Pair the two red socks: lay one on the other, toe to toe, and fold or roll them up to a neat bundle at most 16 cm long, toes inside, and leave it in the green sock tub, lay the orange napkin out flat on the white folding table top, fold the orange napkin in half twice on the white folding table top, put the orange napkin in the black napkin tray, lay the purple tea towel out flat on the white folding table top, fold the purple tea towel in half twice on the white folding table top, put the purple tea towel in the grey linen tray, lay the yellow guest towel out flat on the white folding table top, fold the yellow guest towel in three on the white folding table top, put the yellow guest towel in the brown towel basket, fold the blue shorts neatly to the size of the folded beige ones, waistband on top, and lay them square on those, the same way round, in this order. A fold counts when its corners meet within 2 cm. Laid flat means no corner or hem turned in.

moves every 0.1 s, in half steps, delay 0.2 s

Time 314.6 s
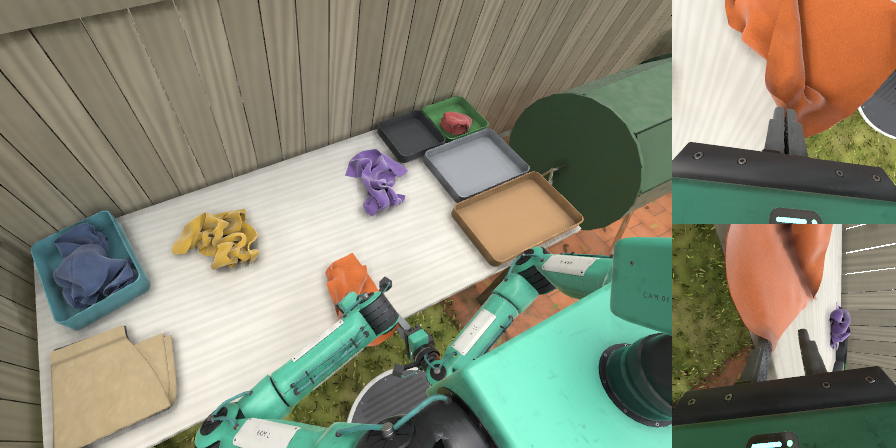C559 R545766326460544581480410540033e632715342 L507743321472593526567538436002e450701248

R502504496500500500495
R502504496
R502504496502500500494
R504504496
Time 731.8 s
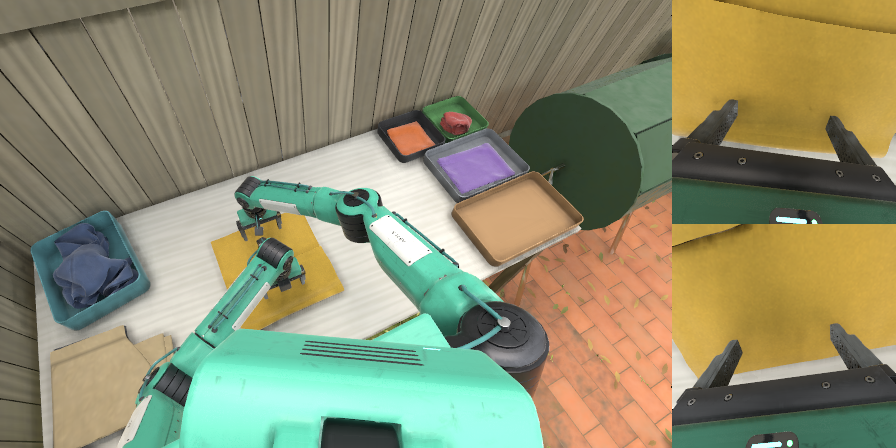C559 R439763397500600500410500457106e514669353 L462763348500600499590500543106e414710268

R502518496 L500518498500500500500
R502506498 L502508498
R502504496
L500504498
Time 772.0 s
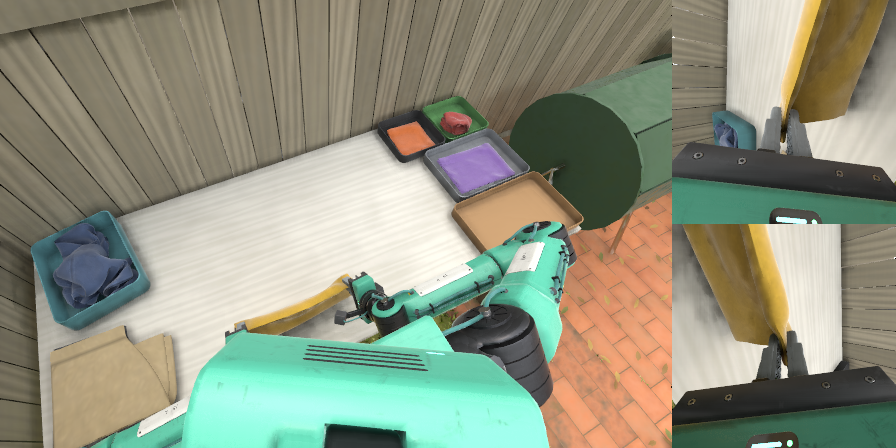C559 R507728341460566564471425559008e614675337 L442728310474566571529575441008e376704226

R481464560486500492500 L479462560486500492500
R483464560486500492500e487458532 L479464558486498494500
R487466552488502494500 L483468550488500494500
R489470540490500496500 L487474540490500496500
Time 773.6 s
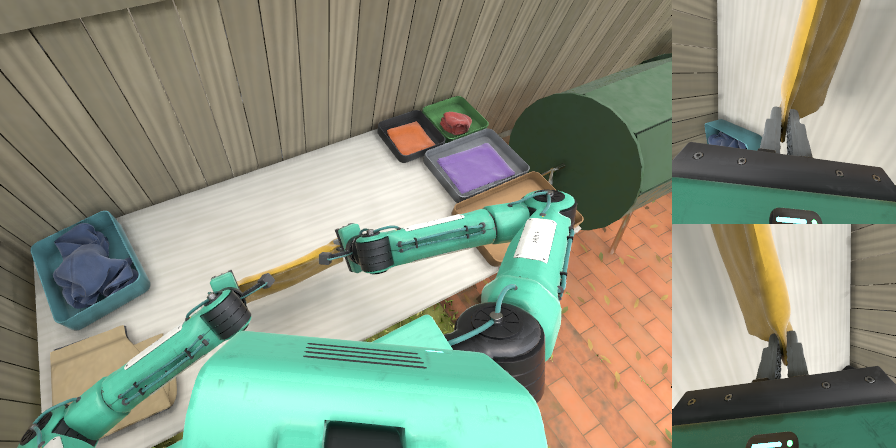C559 R501716361467579552466438571008e610660347 L436716331479579558535561429008e375697247

hold
hold
hold
hold
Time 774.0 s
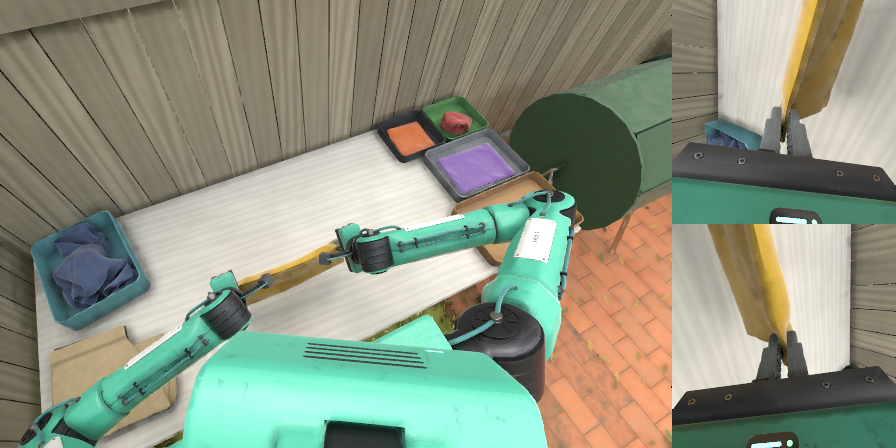C559 R501716361467579552466438571008e610660347 L436716331479579558535561429008e375697247

hold
hold
hold
hold
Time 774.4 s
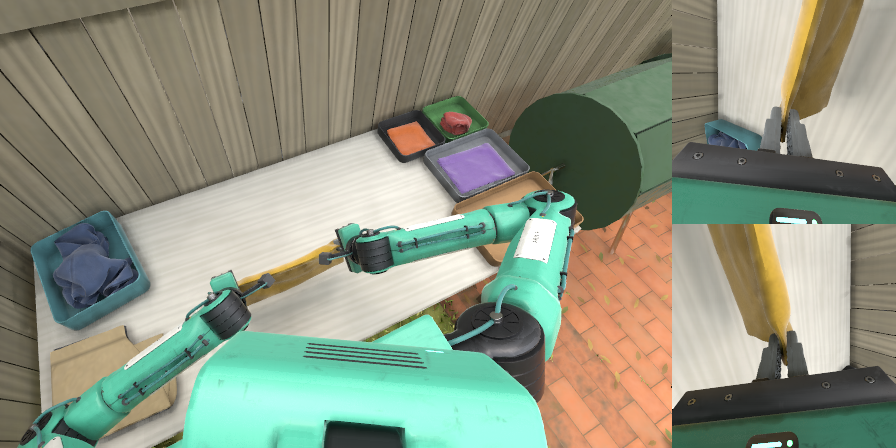C559 R501716361467579552466438571008e610660347 L436716331479579558535561429008e375697247

hold
hold
hold
hold
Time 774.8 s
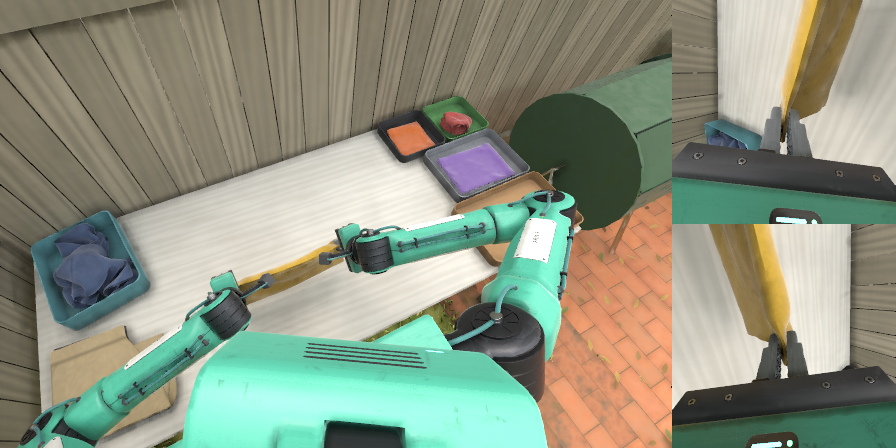C559 R501716361467579552466438571008e610660347 L436716331479579558535561429008e375697247

hold
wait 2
B500499500
B500495500
B500489500
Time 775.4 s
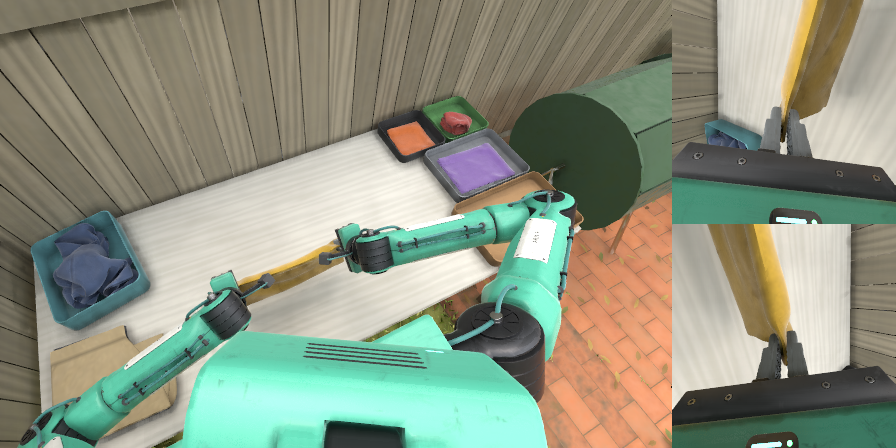C559 R501716361467579552466438571008e610660347 L436716331479579558535561429008e375697247

B500482500
B500477500
B500472500
B500466500
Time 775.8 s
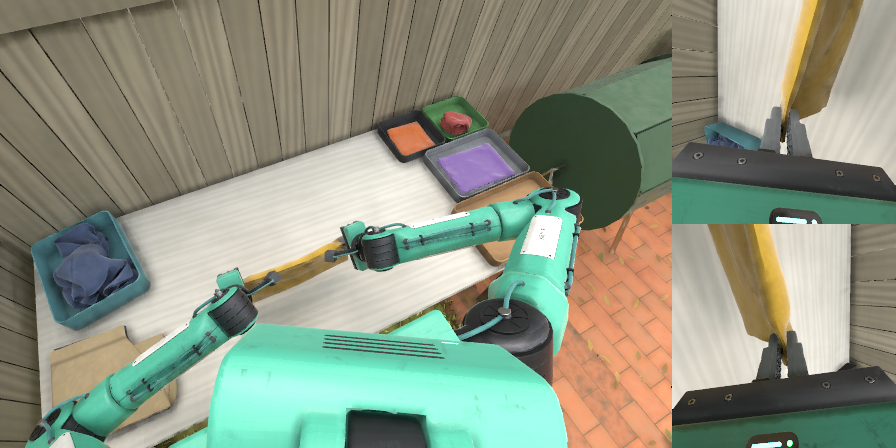C559 R506716363467579552465438571008e614660349 L440716333480579558535561429008e378697249

B500462500
B500457500
B500452499
B500447499
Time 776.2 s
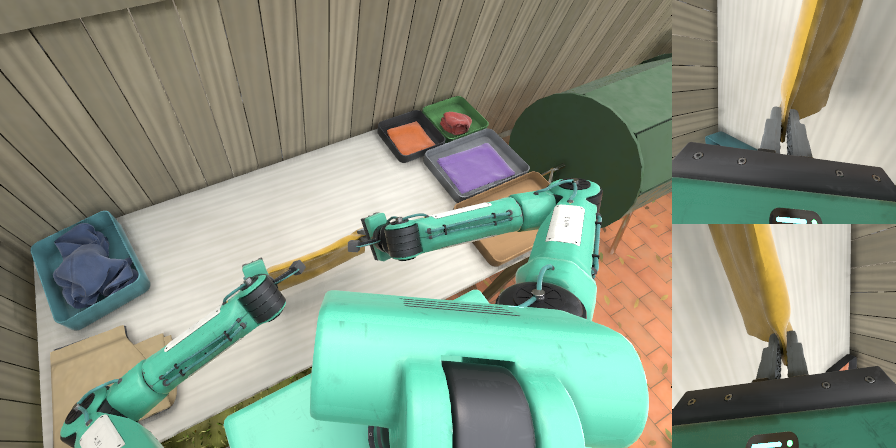C559 R519716370467579552465438571008e627660356 L454716340479579558535561429008e391697255

B500443500
B500441500
B499437500
B499433500
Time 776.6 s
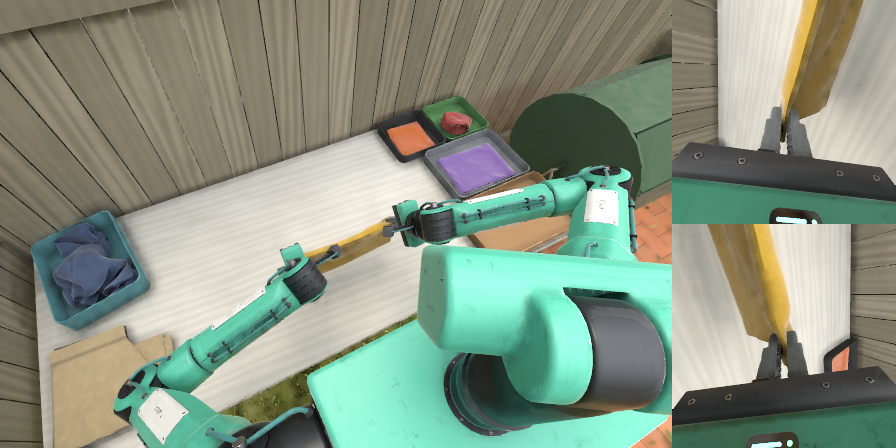C559 R540716381467579552466438571008e647660365 L475716350479579558535561429008e411697265

B500430500
L504498498 B500429499
B500428499
B500426500
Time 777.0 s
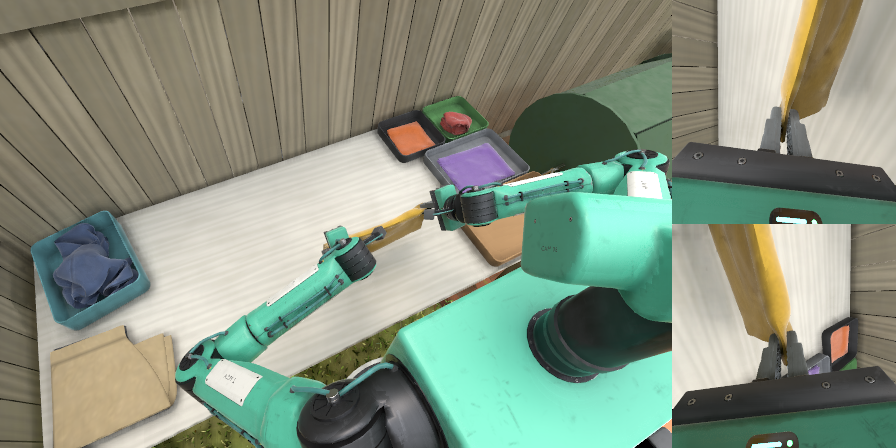C559 R567715393467579552466438571008e672660377 L501715362479579558535561429008e436697277

B500424500
B500424500
B500425499
B500426499
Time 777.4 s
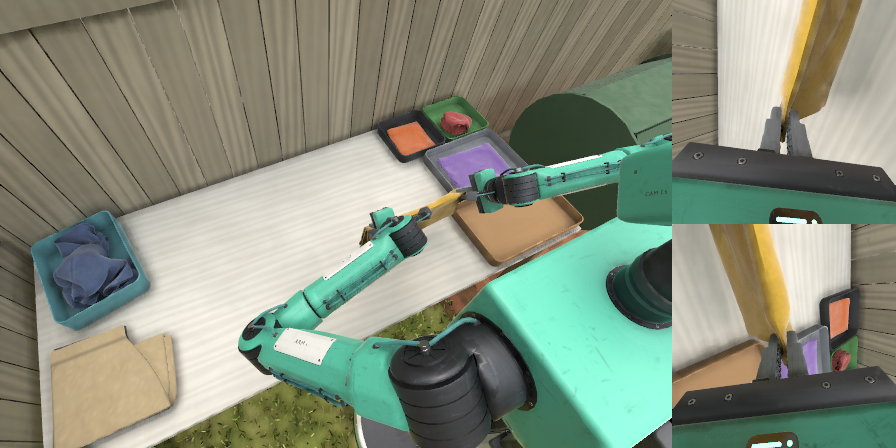C559 R595716407467579552466438571008e701660391 L530716377480579558535561429008e465697291

B500427500
B500428500
B500429500
B500433500
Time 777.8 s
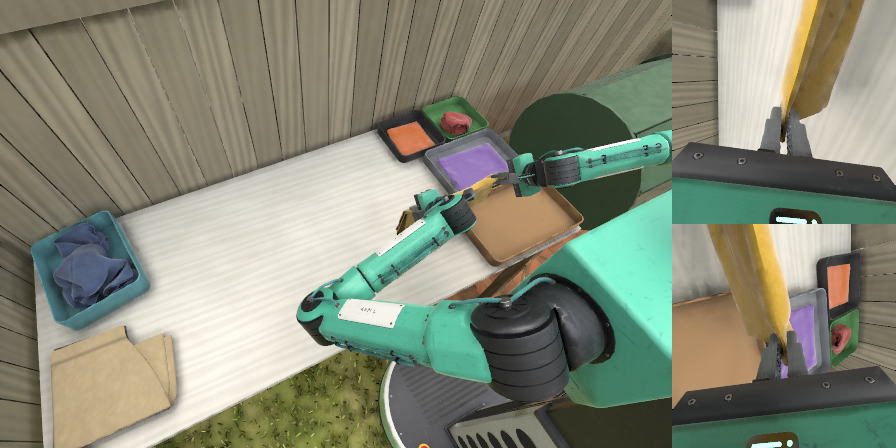C559 R624716421467579552466438571008e730660405 L559716391480579558535561429008e493697305

B499433500
B499436499
B500441499
B500444500
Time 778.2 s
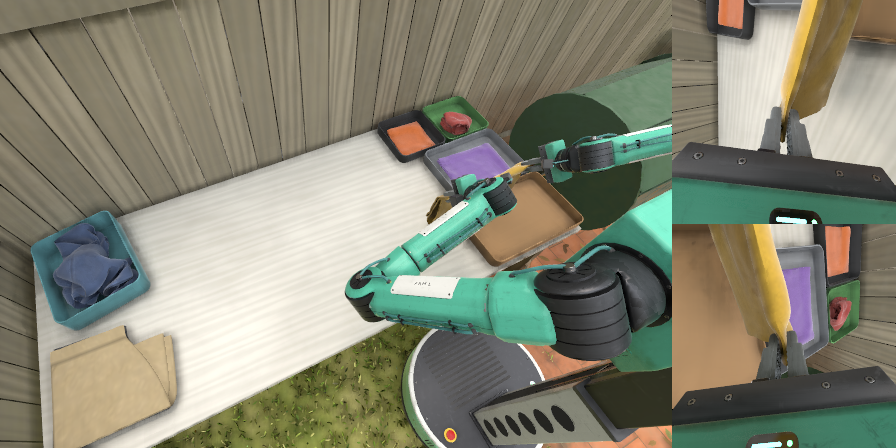C559 R651716434467579552466438571008e756660418 L585716403479579558535561429008e520697318

B500449500
B500453500
B500458500
B500463500
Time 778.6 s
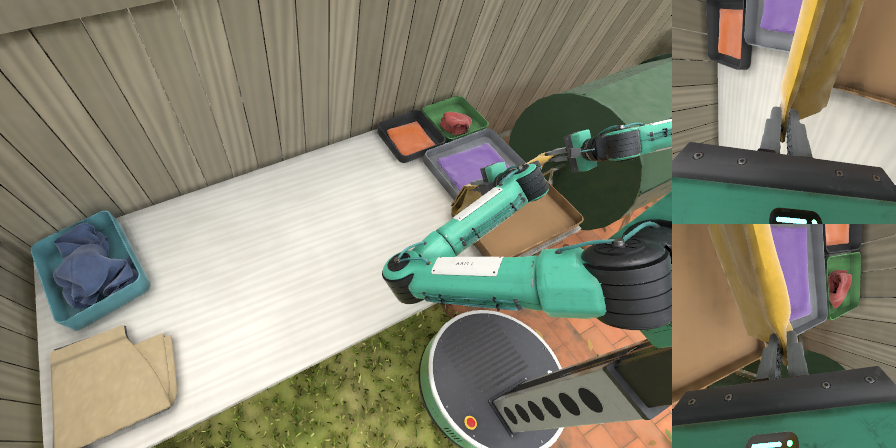C559 R672716444467579552466438571008e778660428 L606716414480579558535561429008e542697329

B500467500
B500473500
B500479500
B500484500
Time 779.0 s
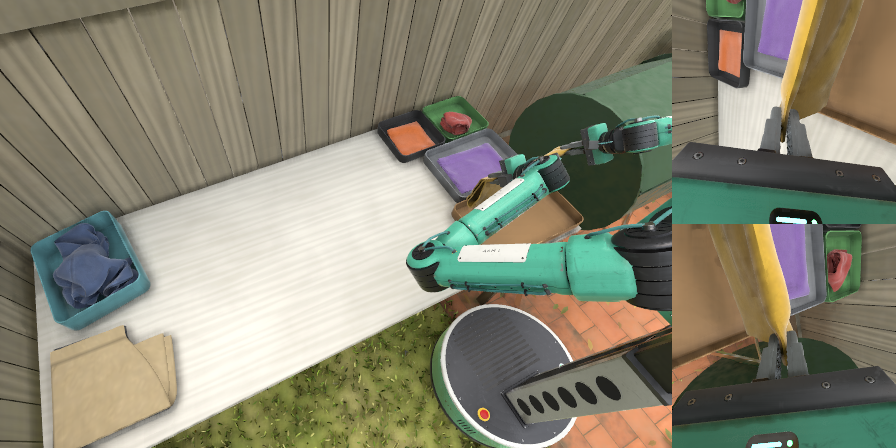C559 R686716451467579552466438571008e793660436 L620716420480579558535561429008e557697336

B500490500
B500496500
hold
hold
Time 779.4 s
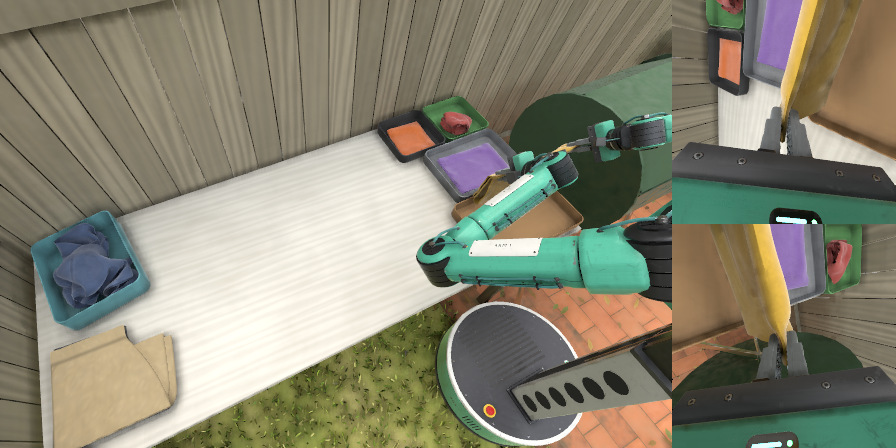C559 R691716453467579552466438571008e799660439 L626716423479579558535561429008e563697339

hold
hold
R484514490498500498500 L488514488498500500500
R468534481496498498500 L474532477496500498500
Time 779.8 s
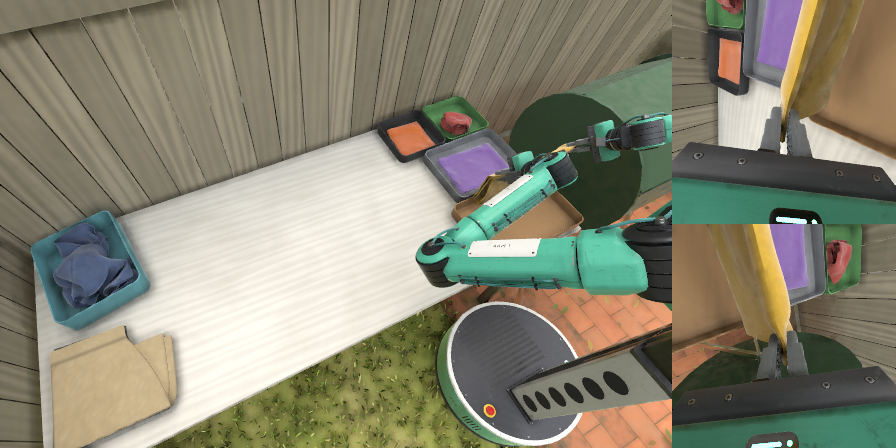C559 R691716453467579552466438571008e800660439 L625716423480579558535561429008e563697339

R464552479494498496500 L468550477494500496500
R474562483492500496500 L474562483492498496500
R488562492492500496500 L486566490
R500560496 L498562494496500498500
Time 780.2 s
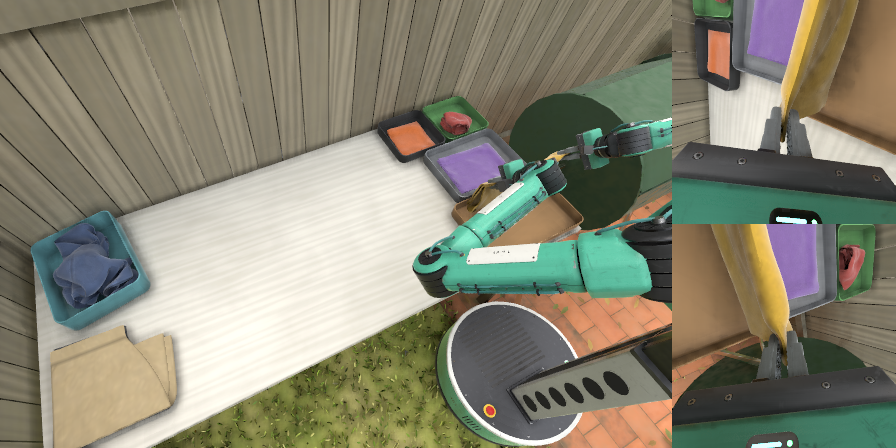C559 R685724450468581550464441573008e794666441 L620724420481581555536558427008e561697333

R506552490496500498500 L504554488494500498500
R510544480496500498500 L508544480
R515544468 L513546470498500498500
R519550460e506518486 L519550460
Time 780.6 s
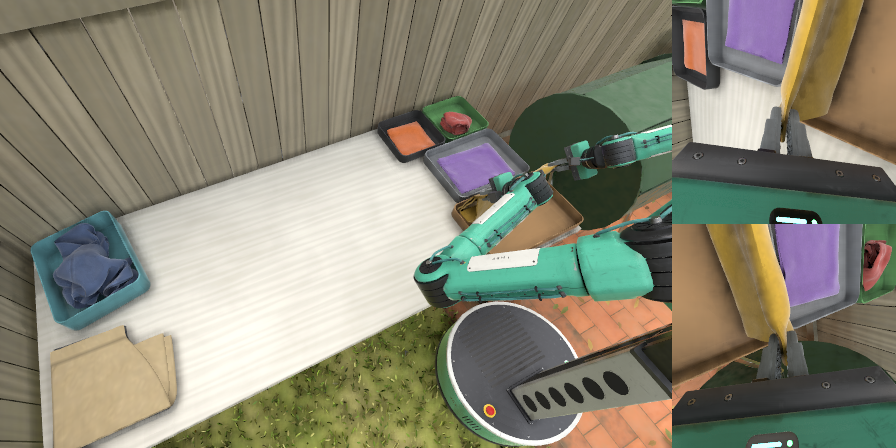C559 R685737449470583546463445575008e791672439 L620737418482583552537555425008e561699327

R523552452 L523552452
R527556449 L525556447
R527556447 L527558443
R525554445 L527556441
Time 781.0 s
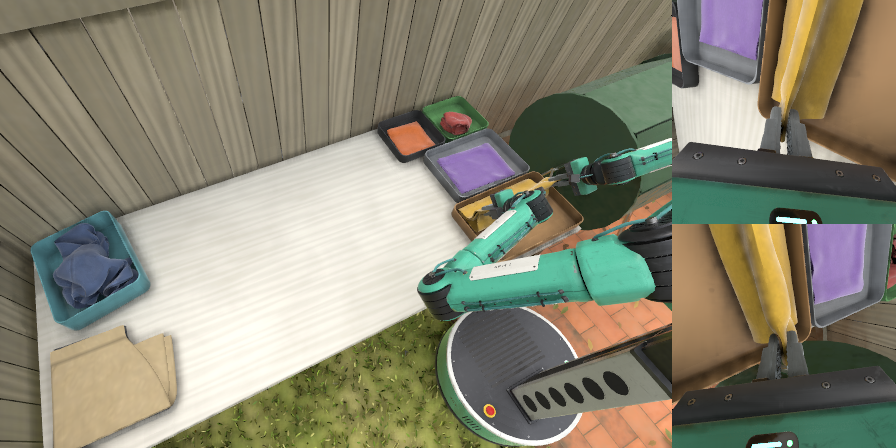C559 R689748441470584546463445575008e792676436 L624748410482584552537554425008e563703321

R525548445 L527552441e513514466
R525544447 L529548445e513512470
R523538450 L527540449
R521532456 L523530454
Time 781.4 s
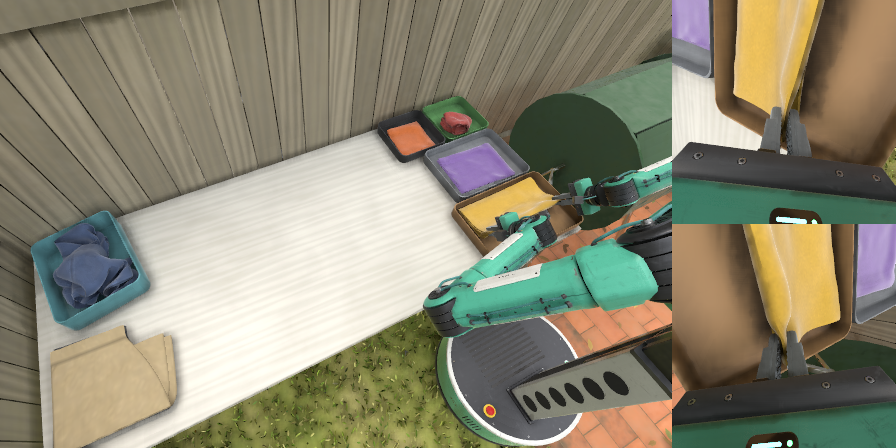C559 R695759429470584546463445575008e795682430 L630760397482584552537555425008e566707313

R513518472 L513518470
hold
R500500498498500500500
hold
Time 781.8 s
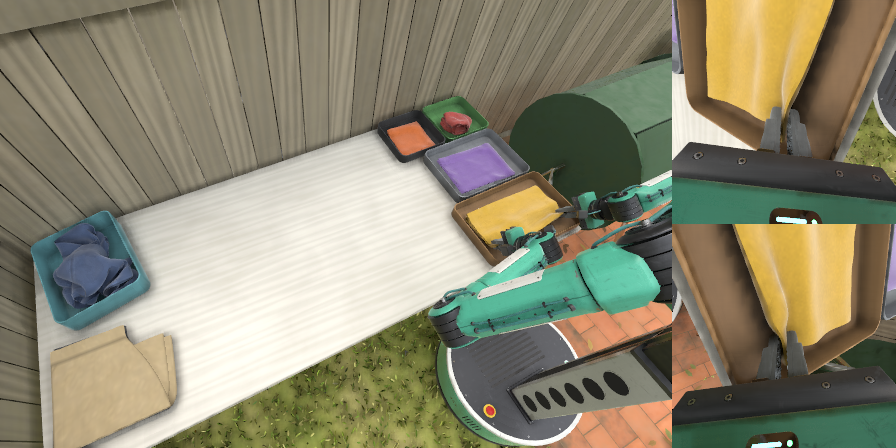C559 R698765422470583546463445575008e796686426 L634765390482583552537555425008e569709307

hold
hold
R500470498496500498500 L498472502494500498500
R498450498492500496500e502476520 L498452506490500496500
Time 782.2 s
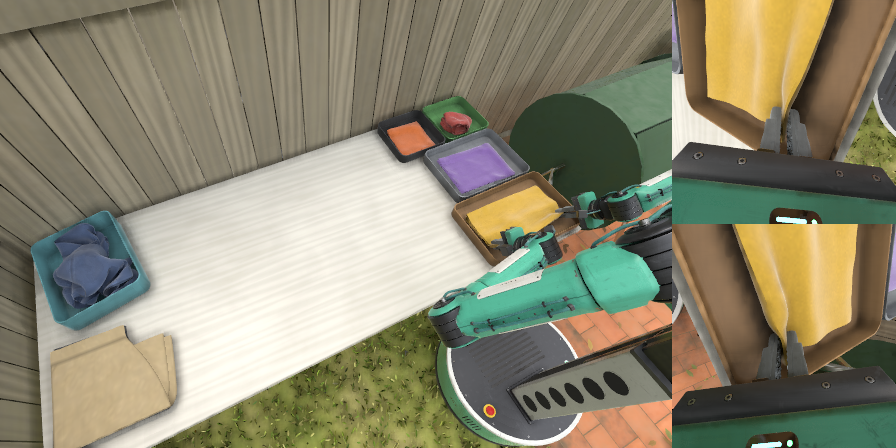C559 R698765422470584546463446575008e796686426 L634765390482583552537555425008e569709307

R500472494492500496500e498484516 L500472500490500496500
R506512488492500496500 L502510492492500496500
R508528482492500496500 L504528486494500496500
R508528482 L506528484496500498500
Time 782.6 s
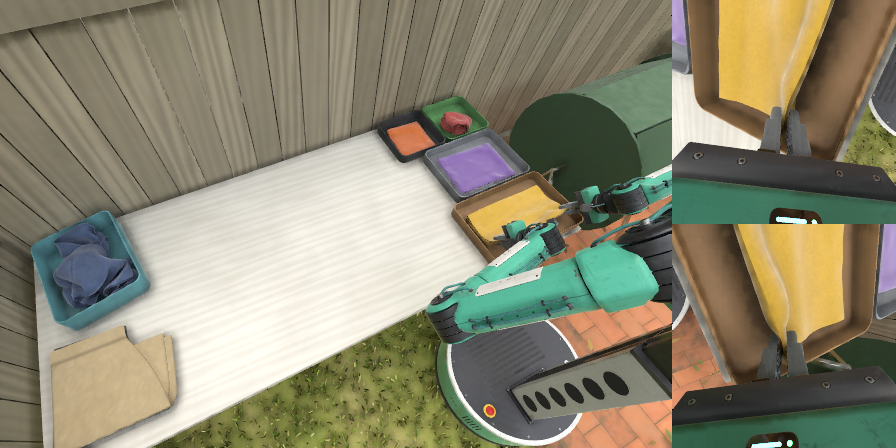C559 R698760422472586542462450578008e797683428 L634760390484587547539550422008e568708309

R504518488498500498500 L504518488
hold
hold
hold
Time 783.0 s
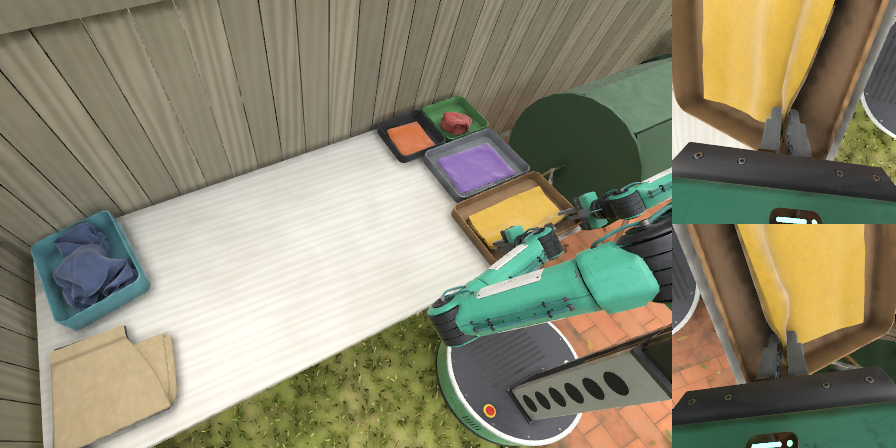C559 R699765419473588539461453579008e796685427 L635765388485588546539548421008e569709308

hold
R500498496500500500514 L500498498498500500507
R500498496500500500515 L500498498498500500515
L500498498
R502494498 L500494498
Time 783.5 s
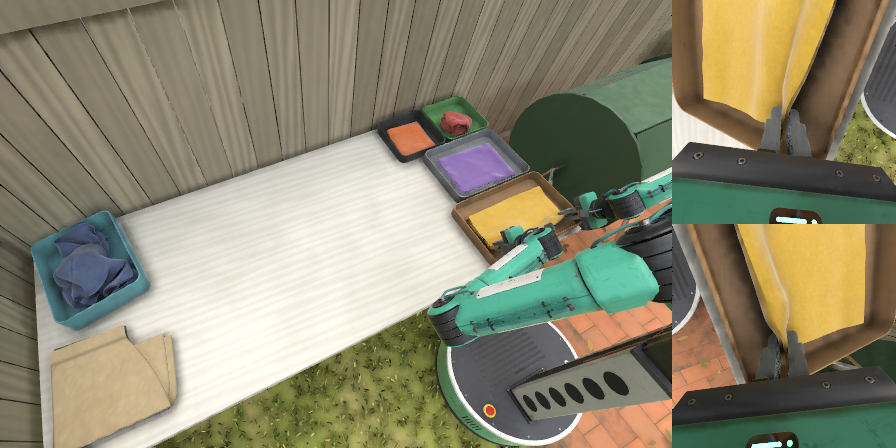C559 R699765419473588539461453579019e796685427 L635765388485588545539547421010e569709308

R504484492 L502484492
R506472486 L504474486
R508464480 L506466482
R510458480500500500503 L508460480500500500503
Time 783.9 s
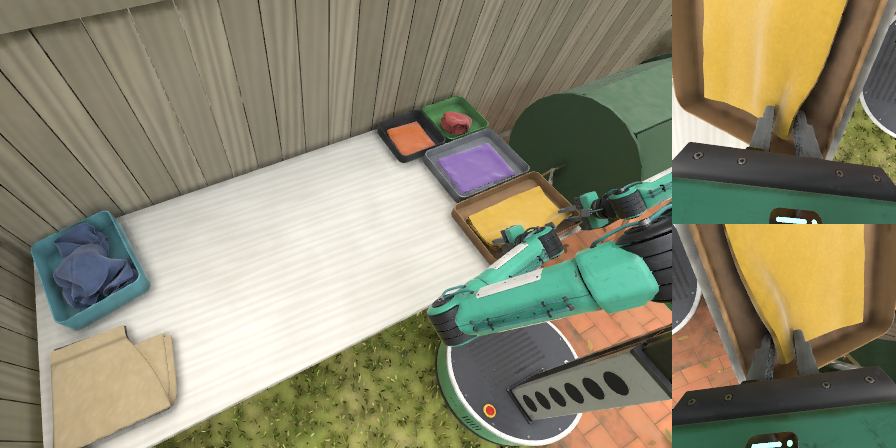C559 R700763418473588539461453579023e797684427 L635763388485588545539547421023e569709308

R510452480496500498500 L508452480498500498500
R506446484492500496513 L508448486494500496510e492494516
R492446502486500494500 L504446506486500494500
R478448522480500490509e475470541 L499446526478500490509
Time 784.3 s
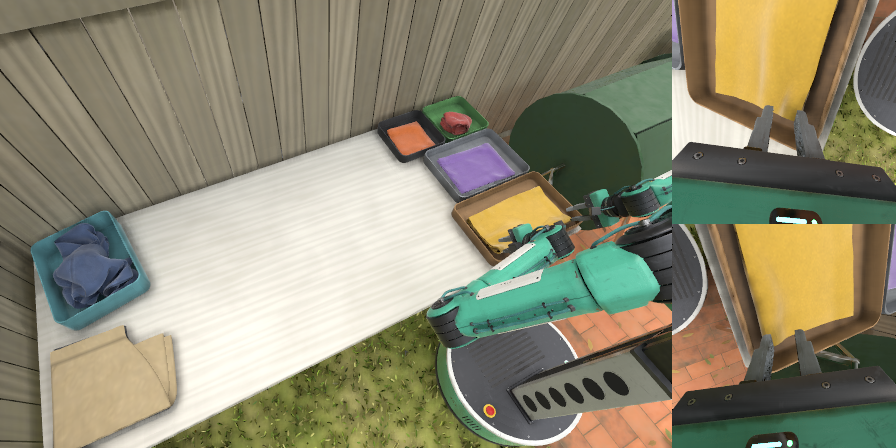C559 R702755414474589538461454580026e799682427 L636755384486589544539546420026e568708307

R467448529478500488500e463470549 L497446538476500487500
R465448529476500487508 L497448540476500487508
R463452535476500489500 L495452548476500489500
R461456541476500489507 L491456556478500490507
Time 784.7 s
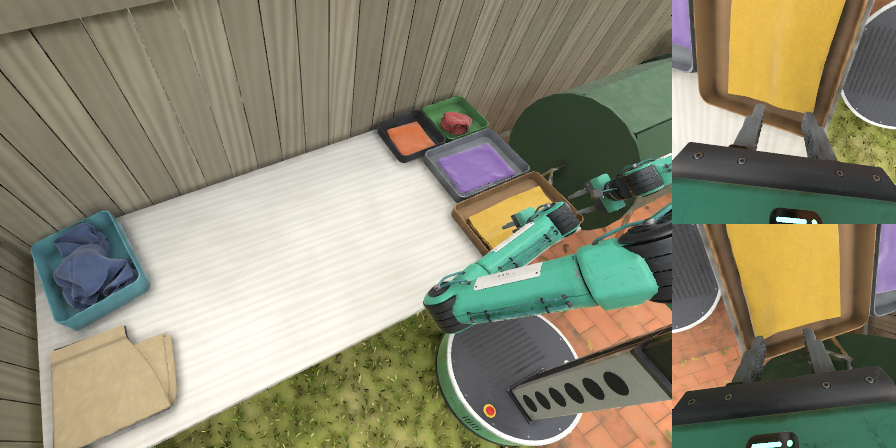C559 R698744418480594526458467585045e795676434 L637744388492594532542532415045e567706317

R461456547476500487500 L489456564478500490500
R463460547478500490500 L489460560478500490500
R477474528486500494500 L493474536486500494500
R492490506 L498488510
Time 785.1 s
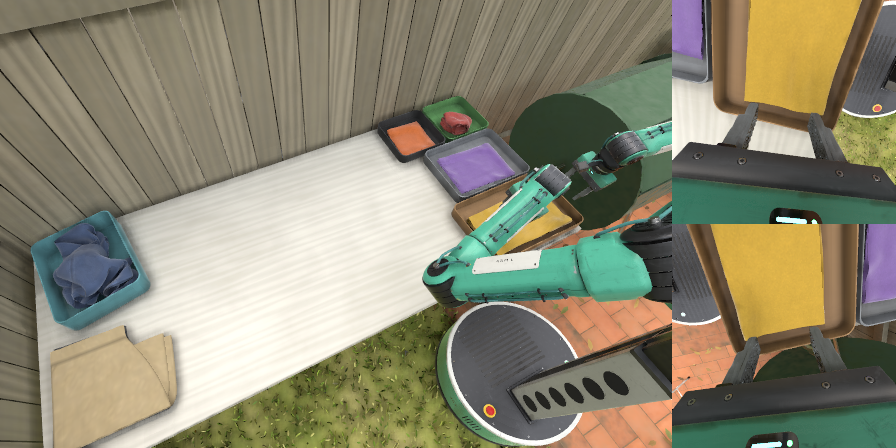C559 R690734427488599509456487589060e786671442 L635734400500599516544514411060e568704332

L500496496
R502498496
hold
hold
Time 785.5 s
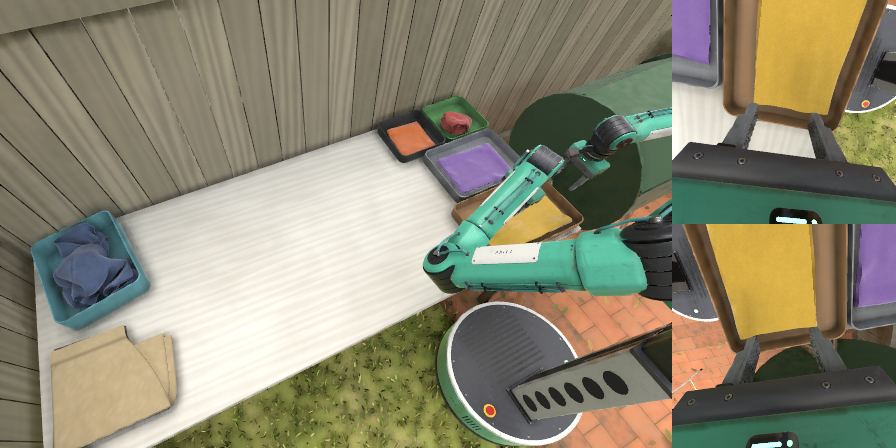C559 R687731430491600503456494589060e783669445 L634731405503600509544507410060e569703337

L500500500
hold
R500498498 L500498498
hold
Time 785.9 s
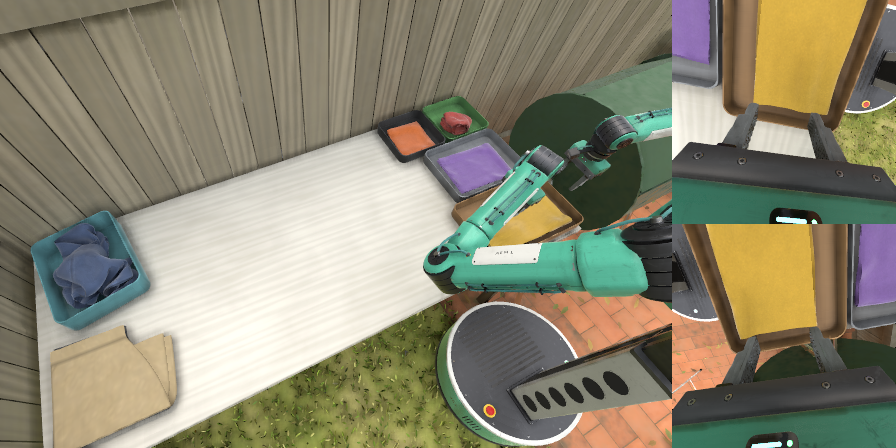C559 R687731431491600503456493589060e783669445 L634731405503600509544507411060e569703337

hold
hold
B500502500
B500507500
B500513500
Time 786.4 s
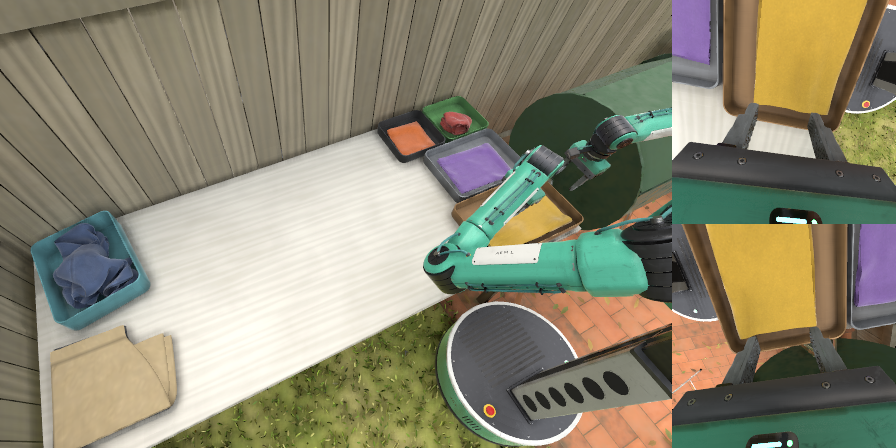C559 R687731431491600503456493589060e783669445 L634731405503600509544507411060e569703337

L496500496500500498500 B500519500
B500525500
B499530500
B499534500
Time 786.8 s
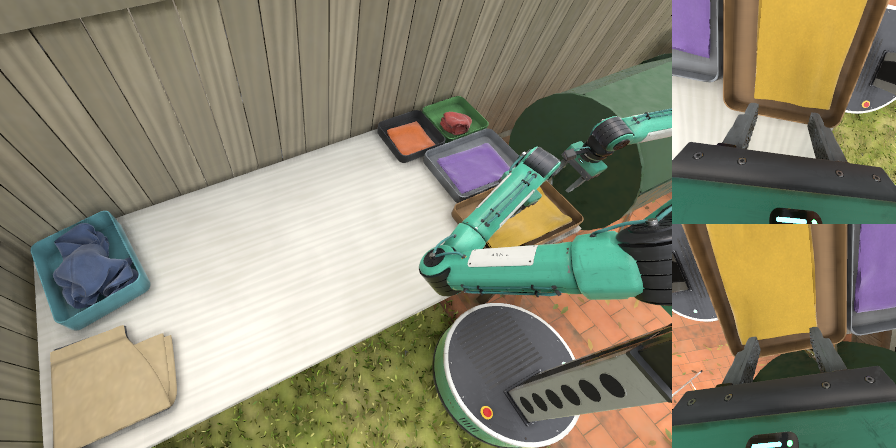C559 R683731429491600503456493590060e779669443 L630731403503600509544507411060e565703335

B500539500
B500544500
B499548500
B499553500
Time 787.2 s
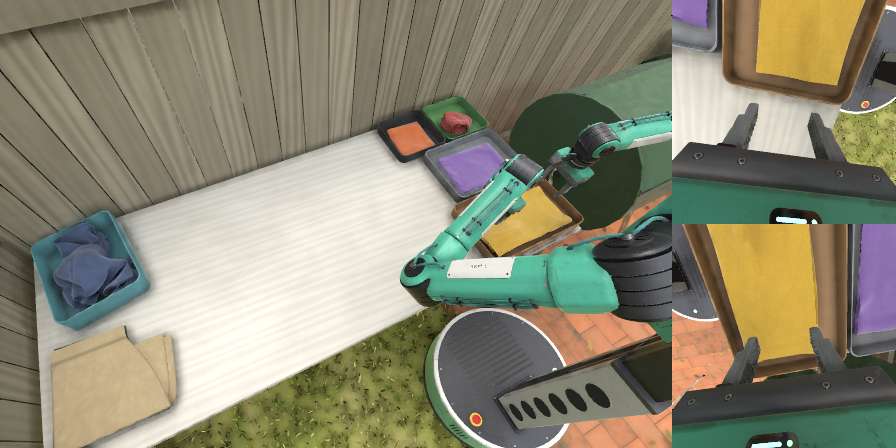C559 R670731422491600503456493589060e766669436 L617731397503600509544507411060e552703329

B500556499
B500561499
B499564500
B499566500
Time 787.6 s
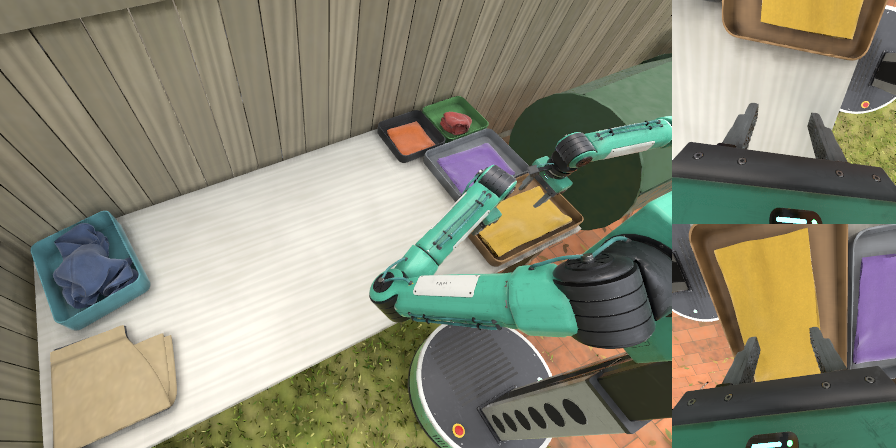C559 R650731412491600503456493590060e746669426 L597731387503600509544507411060e532703319

B500569500
B500570500
B499573500
B499574500
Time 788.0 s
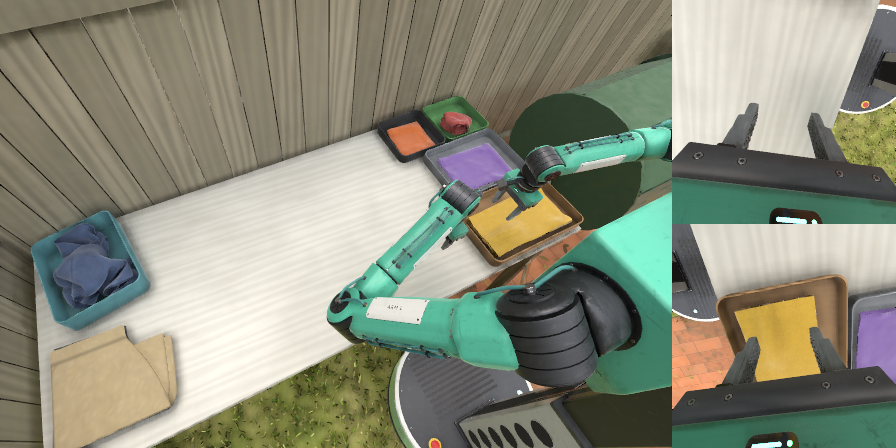C559 R625731400491600503456493590060e721669414 L572731374503600509544507410060e507703306

B499575500
B499576500
B499577499
B500576500
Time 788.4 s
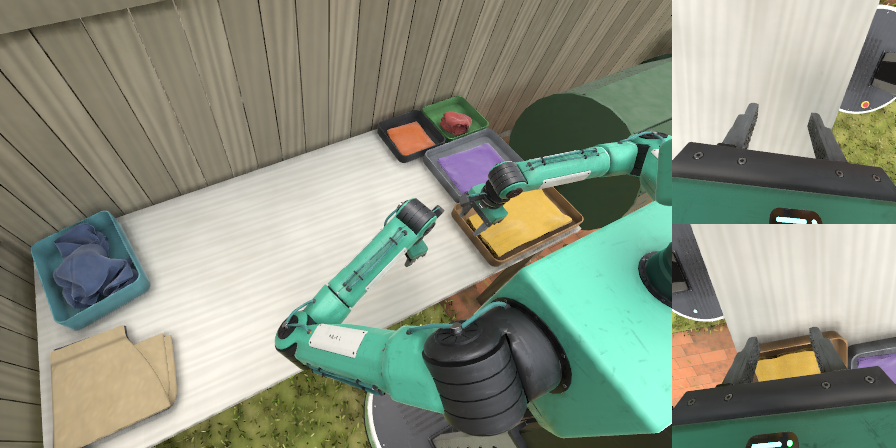C559 R597731386491600503456493590060e693669400 L544731360503600509544507410060e479703292

B500574500
B499574500
B499572499
B499570500
